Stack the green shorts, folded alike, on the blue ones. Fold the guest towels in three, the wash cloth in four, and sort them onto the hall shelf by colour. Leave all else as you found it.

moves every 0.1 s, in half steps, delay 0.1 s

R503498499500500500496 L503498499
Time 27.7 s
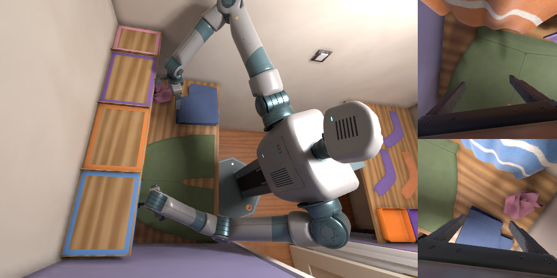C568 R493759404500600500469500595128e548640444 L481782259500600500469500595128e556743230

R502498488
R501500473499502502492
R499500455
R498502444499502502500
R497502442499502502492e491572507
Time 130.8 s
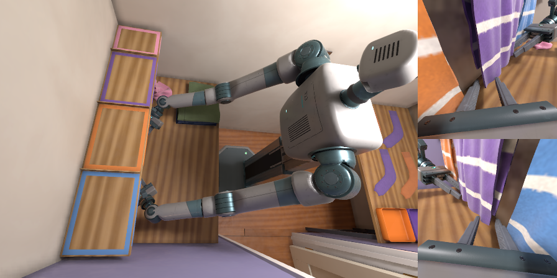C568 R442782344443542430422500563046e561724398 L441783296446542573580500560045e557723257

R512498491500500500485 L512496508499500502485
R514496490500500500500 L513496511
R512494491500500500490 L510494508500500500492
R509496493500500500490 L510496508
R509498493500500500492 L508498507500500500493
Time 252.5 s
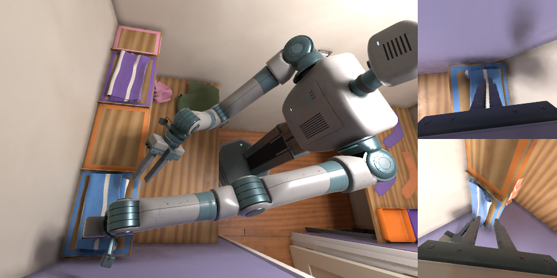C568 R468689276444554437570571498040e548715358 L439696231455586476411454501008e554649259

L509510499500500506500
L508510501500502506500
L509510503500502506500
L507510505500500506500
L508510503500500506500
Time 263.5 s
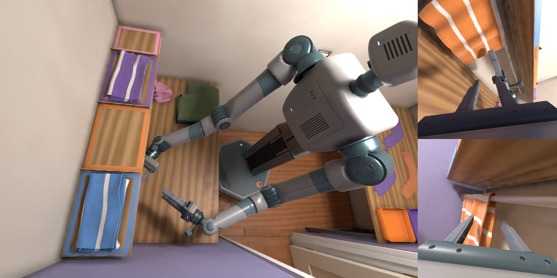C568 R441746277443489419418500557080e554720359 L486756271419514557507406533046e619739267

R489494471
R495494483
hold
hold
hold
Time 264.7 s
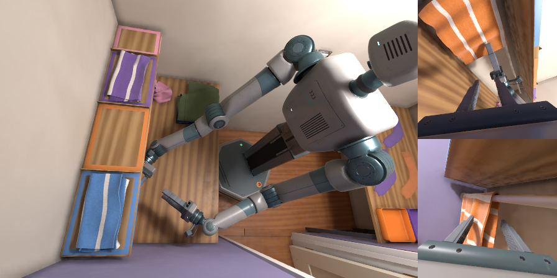C568 R438746270443490418418500557080e545711355 L486756271419514557507406533046e619739267

hold
hold
R505494504500500500489
hold
hold
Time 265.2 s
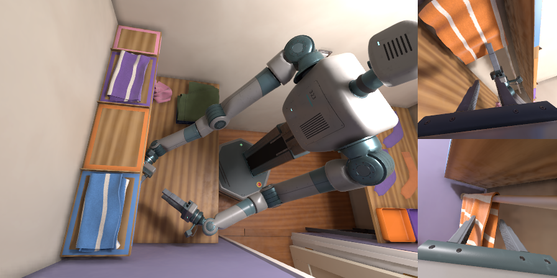C568 R438746270443490419418500557069e546712355 L486756271419514557507406533046e619739267

R508496503
R508496503500500500488
hold
hold
hold
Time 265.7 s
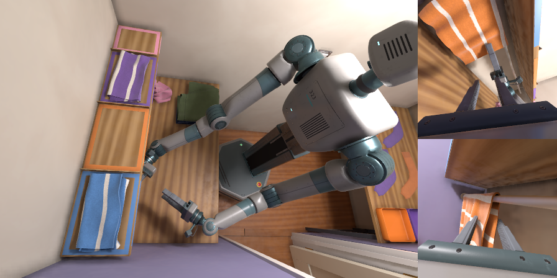C568 R439746270443490418418500557057e547713355 L486756271419514557507406533046e619739267

R506494502500500500489
hold
hold
hold
hold
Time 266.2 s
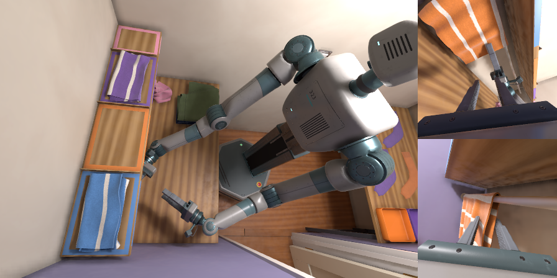C568 R439746270443490418418500557046e547713355 L486756271419514557507406533046e619739267

hold
hold
hold
hold
hold
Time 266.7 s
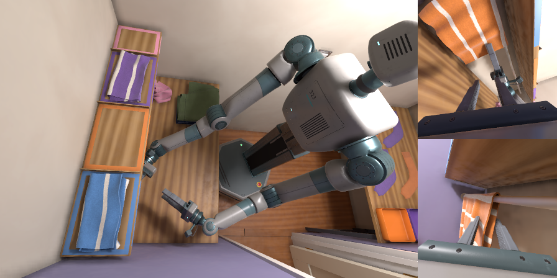C568 R439746270443490418418500557046e547713355 L486756271419514557507406533046e619739267

hold
hold
hold
hold
hold
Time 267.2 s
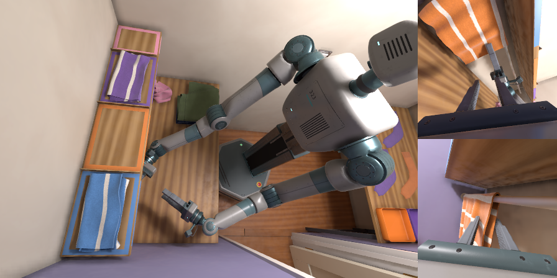C568 R439746270443490418418500557046e547713355 L486756271419514557507406533046e619739267

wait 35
R507494505500502500490
R508494503500502500490
R508496503500500500496
hold
hold
hold
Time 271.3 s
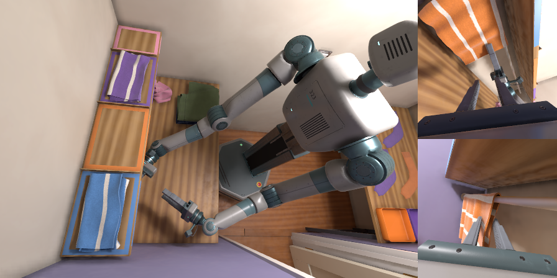C568 R439746270443490419418500558033e548714355 L486756271419514557507406533046e619739267

hold
R506494502500500500490
hold
R508496503
hold
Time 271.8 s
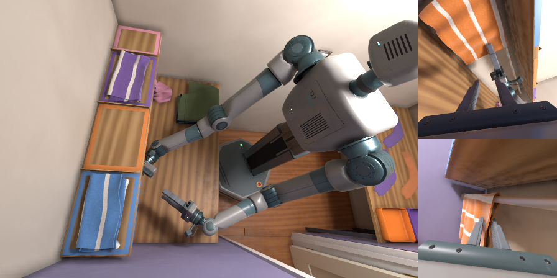C568 R439746270443490419418500557023e549714355 L486756271419514557507406533046e619739267

hold
hold
R505496504500500500490
R505496504500500500490
R505496504500500500490
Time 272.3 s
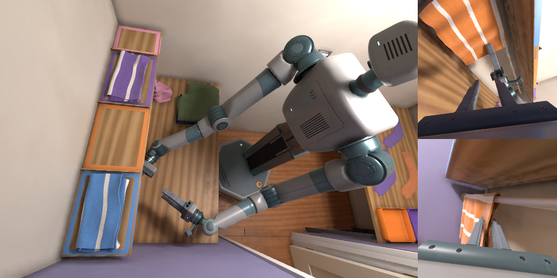C568 R439746270443490419418500557022e549714355 L486756271419514557507406533046e619739267

hold
hold
hold
R506496502500500500494
R506496502500500500494
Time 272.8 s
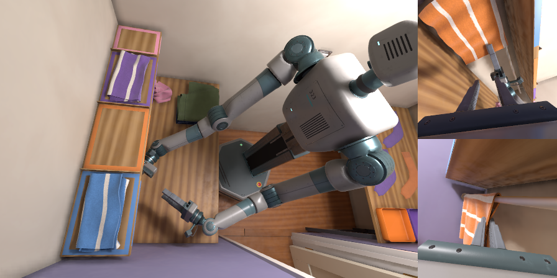C568 R440746270443490419418500557012e549715355 L486756271419514557507406533046e619739267

hold
R503496503
hold
hold
hold
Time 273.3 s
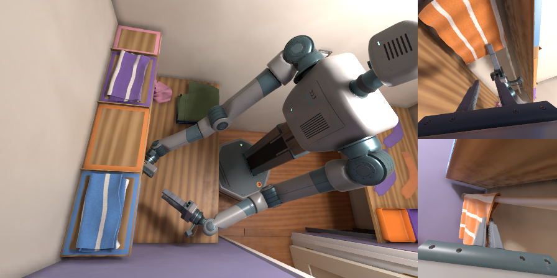C568 R440746270443490419418500557007e549715355 L486756271419514557507406533046e619739267

hold
hold
hold
hold
hold
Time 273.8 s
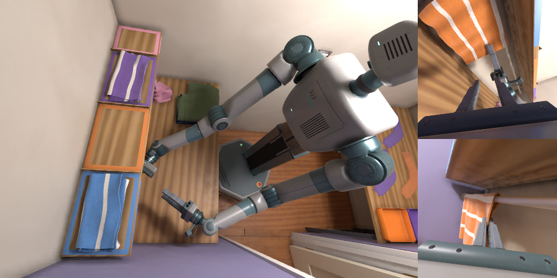C568 R440746270443490419418500557007e549715355 L486756271419514557507406533046e619739267

hold
hold
hold
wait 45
R504494514
R503492527497500501500
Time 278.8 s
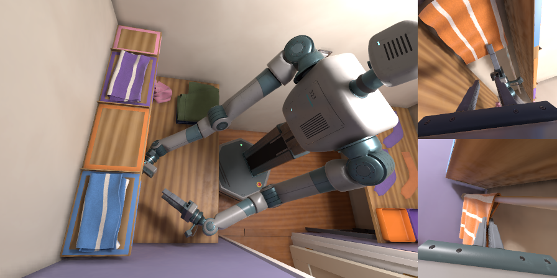C568 R440746270443490419418500557007e549715355 L486756271419514557507406533046e619739267

R505490546497498501500
R508488560497496501500
R510488567499496502500
R510488567497496503500
R509490565
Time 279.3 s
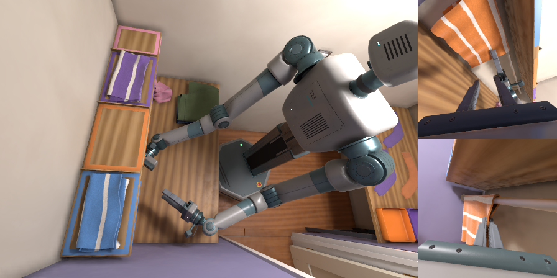C568 R440745280444489418417500556007e554721361 L486756271419514557507406533046e619739267

R509494565497496501500
R509496565
R508498568500496500500
R506498568e500514549
R506496568
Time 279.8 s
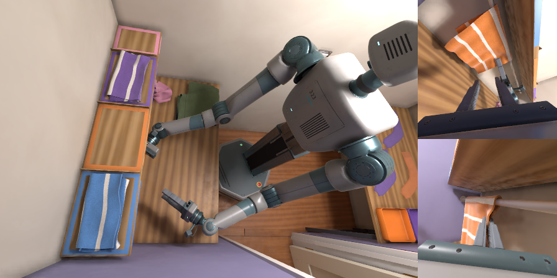C568 R441744293446488417416500554007e557727370 L486756271419514557507406533046e619739267

R505496565499498502500
R506496566499496502500
R506496568
R506498566
R506498568500498500500
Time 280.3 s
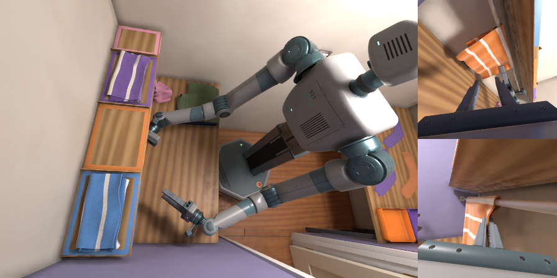C568 R442744310448488416415500553007e559730381 L486756271419514557507406533046e619739267

R506496566
R506496568500496500500
R507498564
R504498567497496501500
R505498565
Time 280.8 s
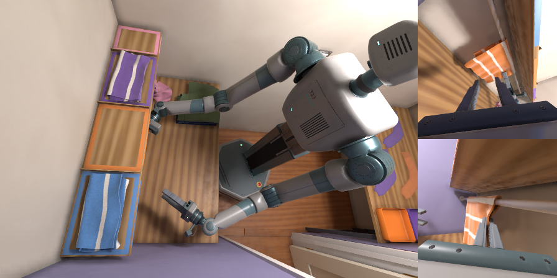C568 R443744325449488415414500551006e560732391 L486756271419514557507406533046e619739267

R504496567
R505496563500498500500
R503496556
R504496542500496500500
R505496523
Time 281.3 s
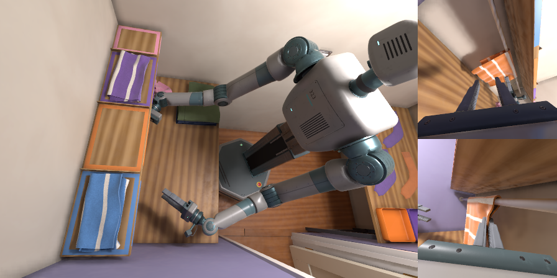C568 R443744339451487414413500550006e559732399 L486756271419514557507406533046e619739267

R503496510
hold
hold
hold
hold
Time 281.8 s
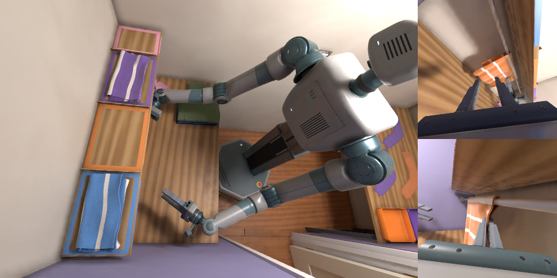C568 R443744343452487413413500549006e558731401 L486756271419514557507406533046e619739267

R503498499
R501498496
hold
hold
hold
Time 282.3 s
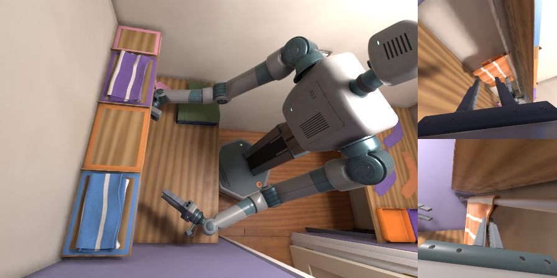C568 R443744343452487413413500549006e558731401 L486756271419514557507406533046e619739267

hold
hold
hold
hold
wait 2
R504498499500502500514
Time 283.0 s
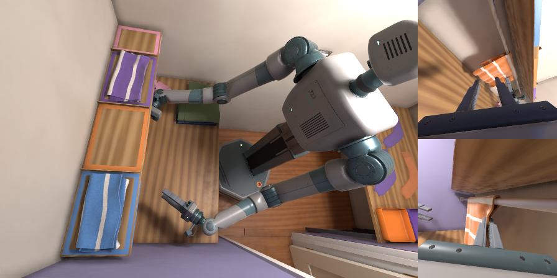C568 R443744343452487413413500549006e558731401 L486756271419514557507406533046e619739267

hold
hold
R503496499
hold
hold
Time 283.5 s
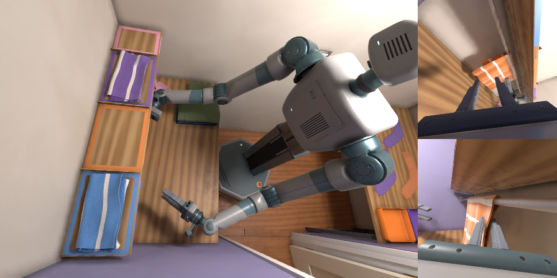C568 R443744343451487414413500549021e559731401 L486756271419514557507406533046e619739267

hold
hold
hold
hold
hold
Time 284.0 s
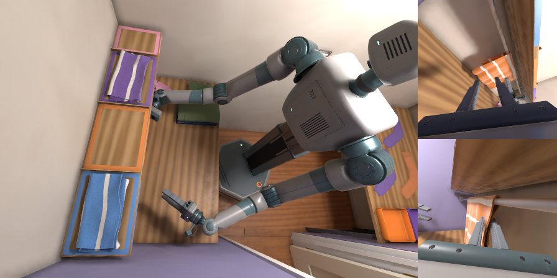C568 R443744342451487414413500549020e559731401 L486756271419514557507406533046e619739267

hold
hold
hold
hold
hold
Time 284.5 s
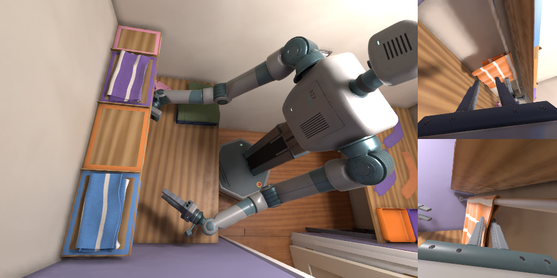C568 R443744342451487414413500549020e559731401 L486756271419514557507406533046e619739267

hold
hold
hold
hold
hold
